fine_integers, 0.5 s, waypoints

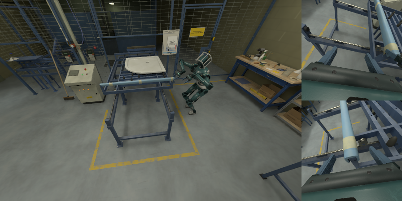R 544 4 1020, 81 -1 -58, -1 -100 -1, 104. L 456 258 1084, 82 -1 -57, 0 -100 2, 85. Base. Camera 1170 1684 2012, -7 -74 -67, -99 12 -3
54403,391,101987,27928,-221,14372,10385,45559,25778,108426,27678,82,14512,8536,0,0,0

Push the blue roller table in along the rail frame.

58556,343,99035,27938,-167,14432,8513,45548,25800,108399,27694,90,14504,8536,2,-4,-3
